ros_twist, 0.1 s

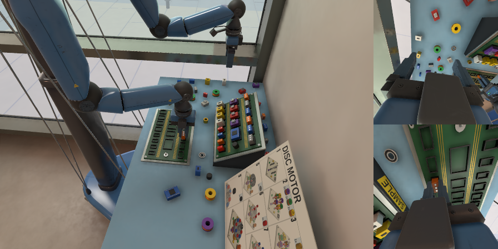R 368 -72 40, 0 0 -100, -100 0 0, 15. L 549 275 207, 0 0 -100, 0 -100 0, 94. Base. Camera 452 -717 761, -8 69 -72, 99 10 0

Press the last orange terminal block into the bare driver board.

right_twist: {linear: {x: 0.000, y: 0.000, z: -0.010}, angular: {x: 0.00, y: 0.00, z: 0.00}}
right_gripper: {position: 0.000}
left_twist: {linear: {x: 0.000, y: 0.000, z: 0.000}, angular: {x: 0.00, y: 0.00, z: 0.00}}
left_gripper: {position: 0.094}
cmd_vel: {linear: {x: 0.000, y: 0.000}, angular: {z: 0.00}}
